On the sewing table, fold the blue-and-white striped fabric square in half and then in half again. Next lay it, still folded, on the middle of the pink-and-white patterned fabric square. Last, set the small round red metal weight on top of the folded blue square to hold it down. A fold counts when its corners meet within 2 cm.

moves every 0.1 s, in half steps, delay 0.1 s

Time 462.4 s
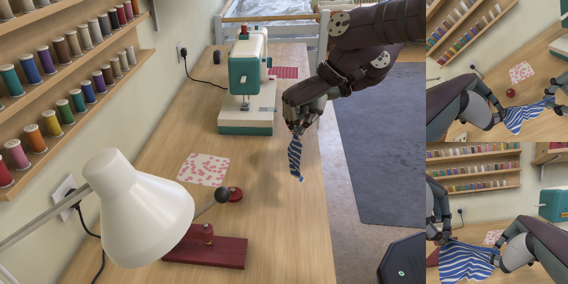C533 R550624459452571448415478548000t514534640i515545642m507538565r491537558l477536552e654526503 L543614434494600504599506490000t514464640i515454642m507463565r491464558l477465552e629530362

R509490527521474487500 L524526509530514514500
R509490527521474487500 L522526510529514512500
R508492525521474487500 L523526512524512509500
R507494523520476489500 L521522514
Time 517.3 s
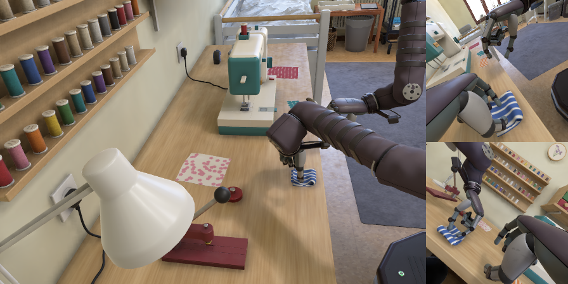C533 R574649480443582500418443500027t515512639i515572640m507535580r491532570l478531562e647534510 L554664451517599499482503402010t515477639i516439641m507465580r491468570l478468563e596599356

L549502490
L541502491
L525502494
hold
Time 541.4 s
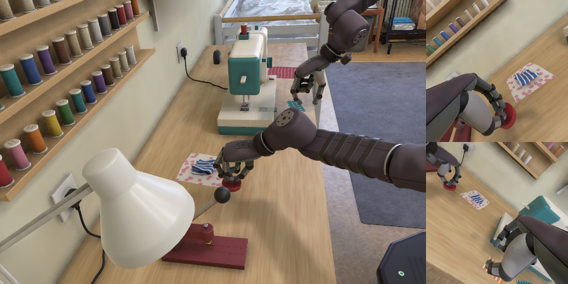C533 R564627500500600500402500518016t515519639i515565640m507535580r491532571l478532563e667531525 L500649437475597507593526472006t515470639i523450640m506447640r491463557l477465552e598588353

L502494499
hold
hold
L489490518501502502500
L477486539501504504500
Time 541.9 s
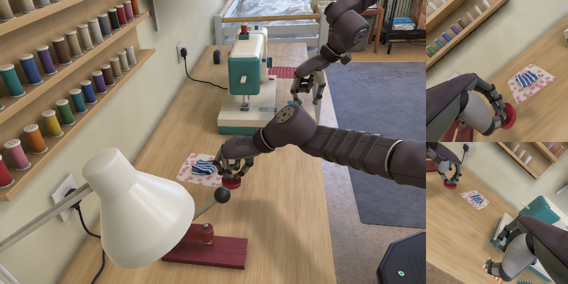C533 R564627500500600500402500518016t515519639i515565640m507535580r491532571l478532563e667531525 L499647437475597508592526472006t515470639i523450640m506447640r491463557l477465552e598588354

L459482570502506506500
L448482588502508506500
L438488602502510508500
L435500607503512510500
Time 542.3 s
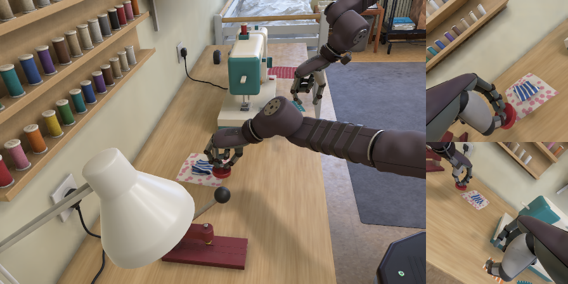C533 R564627500500600500402500518016t515519639i515565640m507535580r491532571l478532563e667531525 L490645451473596510590529468006t515470639i523450640m506447640r491463557l477465552e594590369

L440512601503510510500
L448516588502508508500i498507498m500511495
L459516568502506508500
L470516550
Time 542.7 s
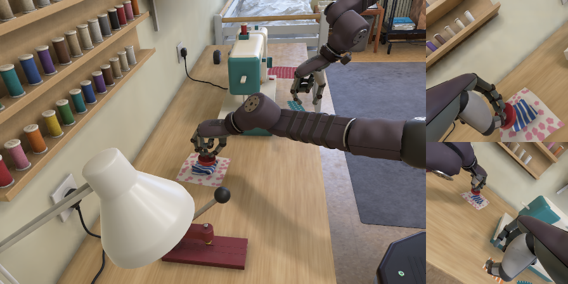C533 R564627500500600500402500518016t515519639i515565640m507535580r491532571l478532563e667531525 L480648467470595513587532463006t515470639i523450641m506447640r491463557l477465552e592597391

L483526526
L493536511501502502500
L498540501
L502538499
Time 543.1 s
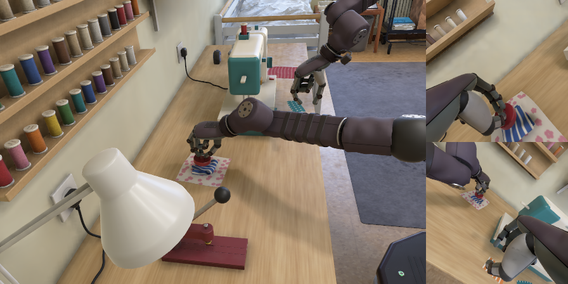C533 R564627500500600500402500518016t515519639i515565640m507535580r491532571l478532563e667531525 L477654471469594514586534462006t515470639i523450641m506447640r491463557l477465552e593602399

L502532499499500503500
L503526497t500487496i499505497m500508495e501528508
L503514497t500496499i500502499m500503499
L503506497t500501500i500499500m500499500
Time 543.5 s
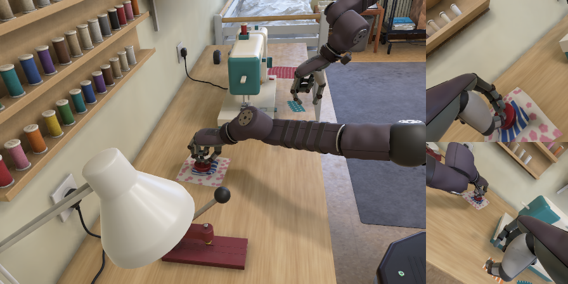C533 R564627500500600500402500518016t515519639i515565640m507535580r491532571l478532563e667531525 L477659471469594513586534462007t515470639i524449640m506446641r491463557l477465552e594606400

Lt500504500i500497500m500497500
Lt500505500i500495500m500496499
R502498499 Lt500513500i501487499m500488499r500502505l501502504
Lt500515501i500487500m500490500r500504508l501503507
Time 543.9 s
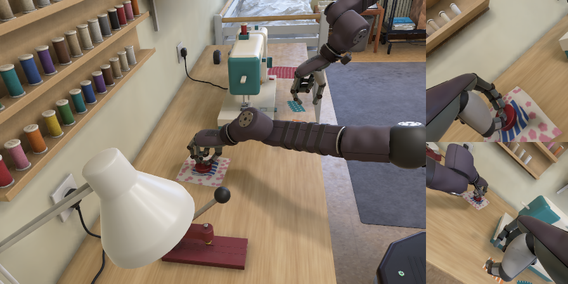C533 R564627500500600500402500518016t515519639i515565640m507535580r491532571l478532563e667531525 L477659471468594513586534462018t515474638i524443640m506440640r491464558l477465553e594606400

Lt500515501i499491500m500494500r500504508l501503507
Lt499513501i499498500r500501506l500501506
Lt499512501r500501505
L504502499l500500502
